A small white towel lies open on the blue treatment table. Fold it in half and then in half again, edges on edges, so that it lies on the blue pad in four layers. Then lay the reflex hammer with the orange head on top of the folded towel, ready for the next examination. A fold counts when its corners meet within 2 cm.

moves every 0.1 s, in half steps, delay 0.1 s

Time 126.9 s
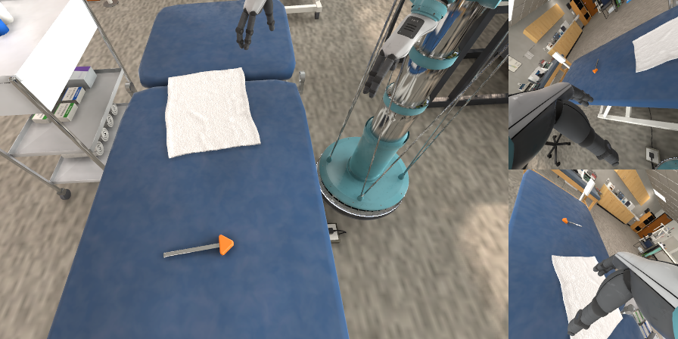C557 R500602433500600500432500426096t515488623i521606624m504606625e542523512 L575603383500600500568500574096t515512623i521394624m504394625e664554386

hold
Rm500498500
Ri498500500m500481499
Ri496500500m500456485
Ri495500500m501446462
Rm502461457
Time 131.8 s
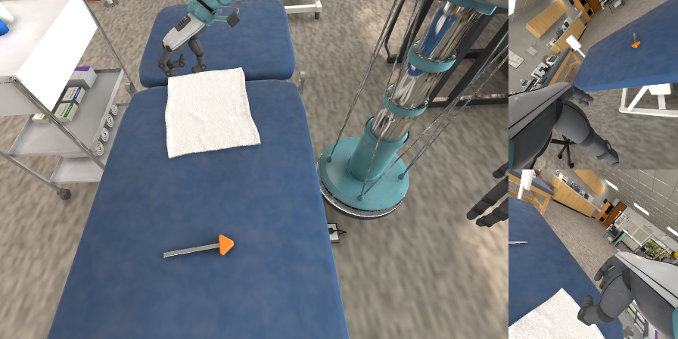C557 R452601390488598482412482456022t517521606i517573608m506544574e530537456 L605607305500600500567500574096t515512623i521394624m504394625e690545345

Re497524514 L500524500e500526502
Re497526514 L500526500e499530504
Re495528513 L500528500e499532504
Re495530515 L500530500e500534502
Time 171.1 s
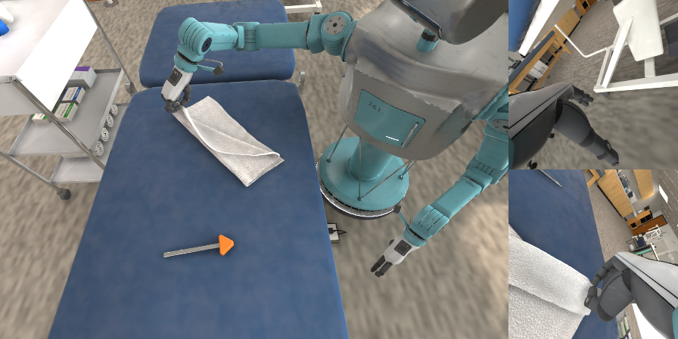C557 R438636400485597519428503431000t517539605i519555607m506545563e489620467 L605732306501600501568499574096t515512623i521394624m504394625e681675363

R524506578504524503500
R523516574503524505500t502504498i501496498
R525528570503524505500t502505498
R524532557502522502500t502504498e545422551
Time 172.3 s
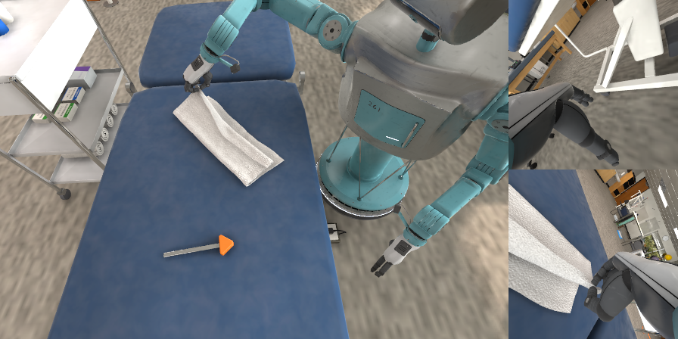C557 R447644427488596527410501457000t517539606i519555607m506545564e504596491 L605732306501600501568499574096t515512623i521394624m504394625e681675364

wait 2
L500498500
Re498500500 L500492500e498494502
R500502500 L500486500e498490502
Re498494500 L500482500e498484502
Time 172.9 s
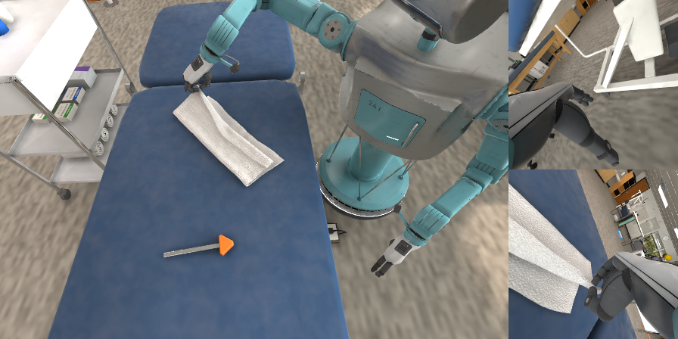C557 R447644426488596527410501457000t517539606i519555607m506545565e504596491 L605731306501600501568499574096t515512623i521394624m504394625e681675364

Re498492500 L500480500e500482502
Re498492500 L500474500e500478502
Re498492500 L500470500e500474502
Re498490500 L498466500e500470502
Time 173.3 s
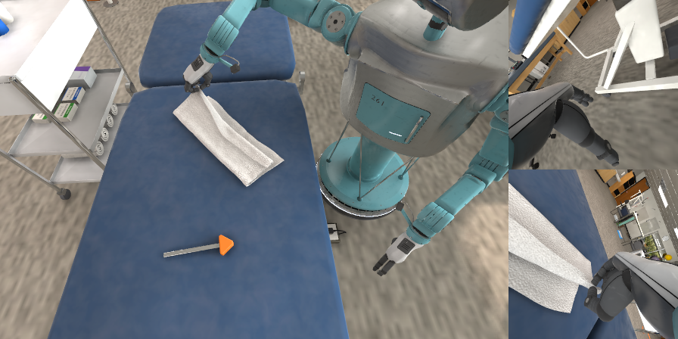C557 R447644427488596527410501457000t517539606i519555607m506545565e504595492 L605726306501600501568499574096t515512623i521394624m504394625e681671364

R498502500e498488500 L500464500e500468502
Re498486498 L500462500500500500500e500466502
Re500486498 L500460500e500464502
Re500486498 L500456500e500462502
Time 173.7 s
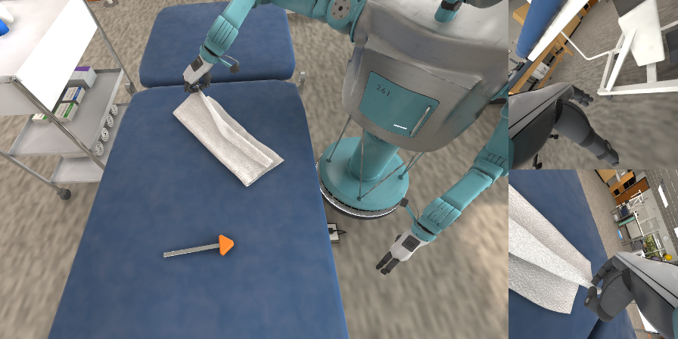C557 R447644427488596527410501457000t517539606i519555607m506545565e504592491 L605718305500600501568499574096t515512623i521394624m504394625e681665364

Re502486498 L500456500e500460502
Re502484498 L500456500e500460502
Re502484498 L500454500e502460502
Re503484496 L500454500e502460500
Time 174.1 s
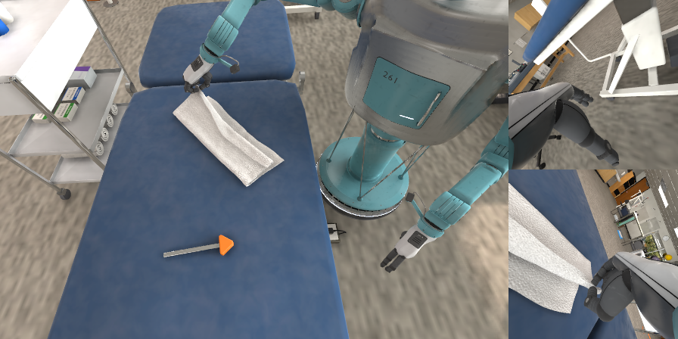C557 R447644427488596527410501457000t517539606i519555607m506545565e504589491 L605708305500600501568499574096t515512623i521394624m504394625e681656365

Re505484497 L500456500e500460500
R502500500e505484497 L500458500e500460502
Re505484497 L500458502e500460502
Re505484495 L500460502e500460502
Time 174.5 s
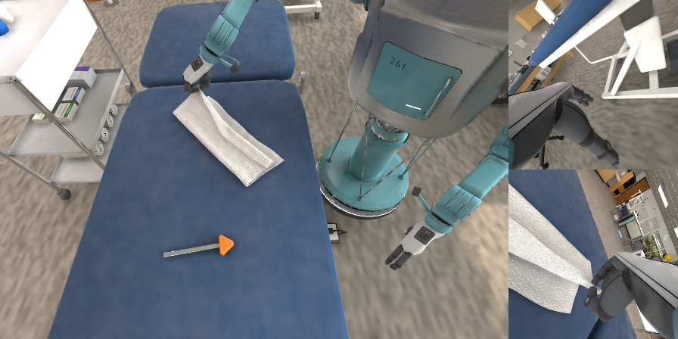C557 R447644427488596527410501457000t517539606i519555607m506545565e505586490 L605699305500600501568499574096t515512623i521394624m504394625e680648365

Re505484495 L500464500e500460502
R500498500e505484495 L500468498e498462502
Re505486495 L500472500e500468502
R500500500500500502500e505490497 L500474500e500474502
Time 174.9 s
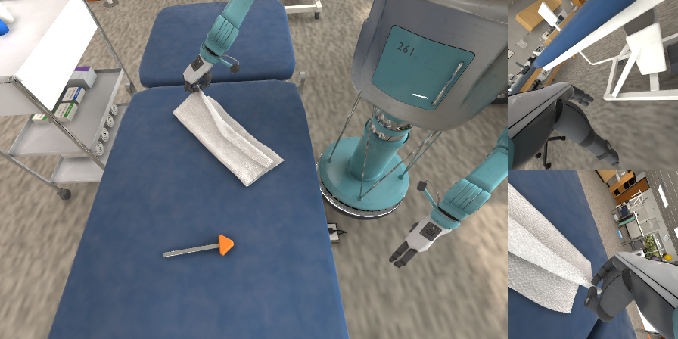C557 R447644427488596527410501457000t517539606i519555607m506545565e506583489 L605692306500600501568499574096t515512623i521394624m504394625e680640365

R500500500e505492497 L502480500e500480500
R500498500e503492496 L502484500e500484500
Re502494498 L500488500e500488500
L500492500
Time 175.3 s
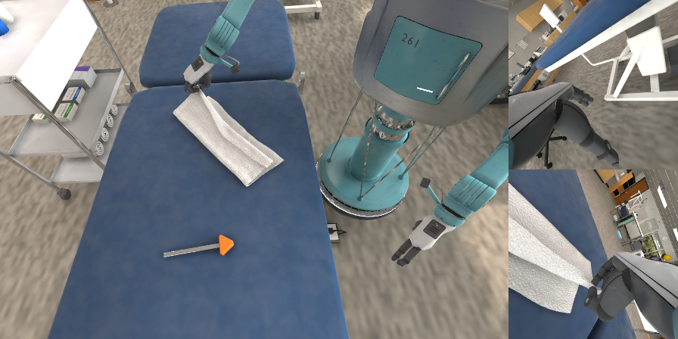C557 R447644427487595527410500457000t517539606i519555607m506545565e507581488 L605688306501600501568499574096t515512623i521394624m504394625e680635365

hold
hold
hold
R503506505494494501500
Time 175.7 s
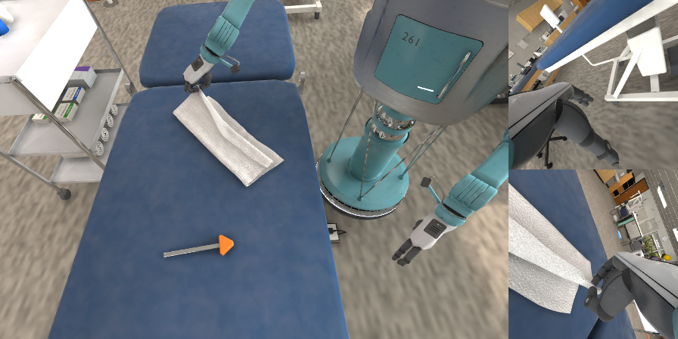C557 R447644427487595527410500457000t517539606i519555607m506545565e507581488 L605687306500600501568499574096t515512623i521394624m504394625e680634365

R504516509487488504500
R506524513481484504500
R506530513477480504500 L500500500
R506532513475478503500
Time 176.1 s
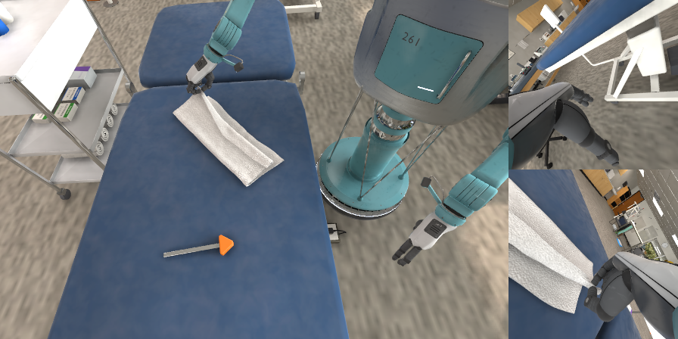C557 R448648428483597516414493449000t517539606i519556608m506545565e509578493 L605687306500600501568499574096t515512623i521394624m504394625e680634365

R504530511475480505500t501503499
R504528509477480506500
R503528507479482504500
R503522505483486503500
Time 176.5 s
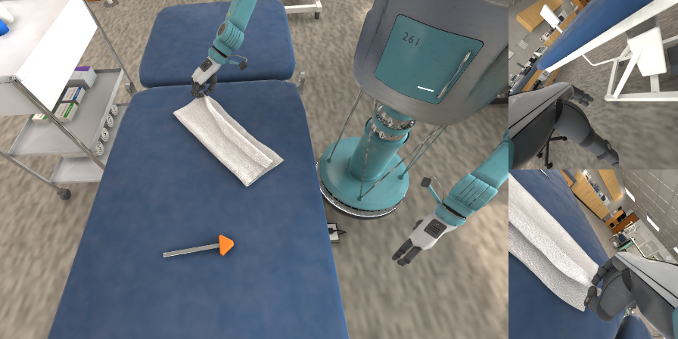C557 R448655429479598496423481439000t517539606i519556608m506545565e511574498 L605687306500600501568499574096t515512623i521394624m504394625e680634365

R502516502487490502500t501502499
R502508500494494501500t501499500i500500499m500500502
R500502500t500493501i499506500m500499504
Rt500490501i499509500m500499508
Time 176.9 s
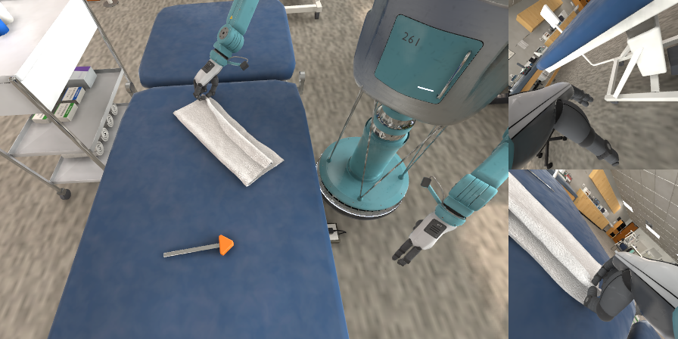C557 R449657430478597488427476436000t517539606i519556608m506545565e512575498 L605687306500600501568499574096t515512623i521394624m504394625e680634365

Rt500490502i499508500
R500500500t500494501m500500505
Rt500498500
hold
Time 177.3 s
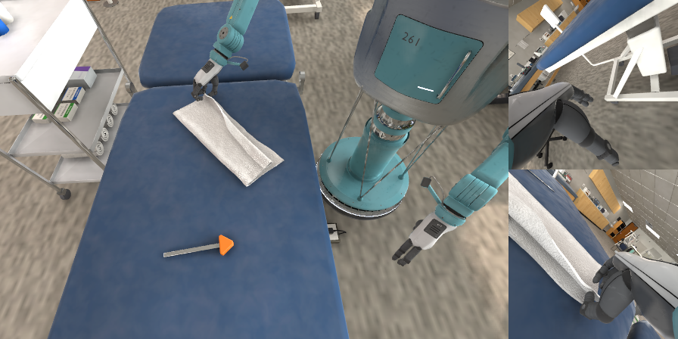C557 R449657430478597488427475436012t517528607i518566608m506544574e512575498 L605687306500600501568499574096t515512623i521394624m504394625e680634365

hold
hold
R502498502
R505496505
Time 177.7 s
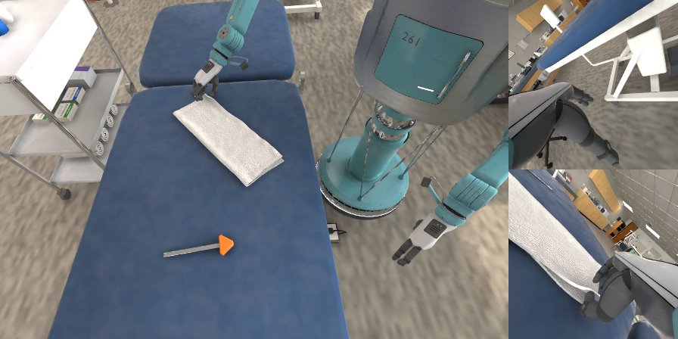C557 R449657430478597488427475436012t517528607i517566608m506544574e512575498 L605687306500600501568499574096t515512623i521394624m504394625e680634365

R509496508
R514498513
R519498516
R523498519
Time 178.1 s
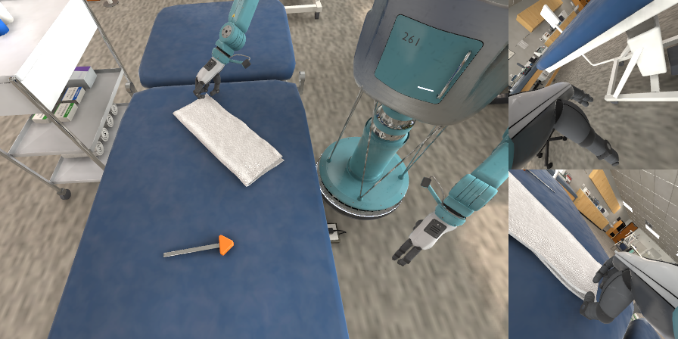C557 R451657432478597488427475436012t517528607i517566608m506544574e512573500 L605687306500600501568499574096t515512623i521394624m504394625e680634365

R523498521
R524498521
R524496521
R521486518
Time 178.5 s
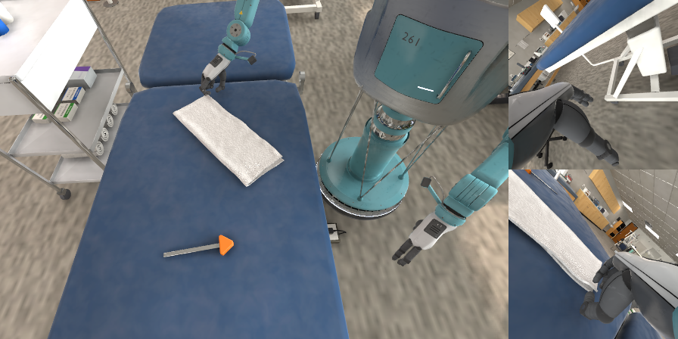C557 R456656436478597488427475436012t517528607i517566608m506544574e512567501 L605687306500600501568499574096t515512623i521394624m504394625e680634365

R517472516
R512458510
R507450507
R502448502
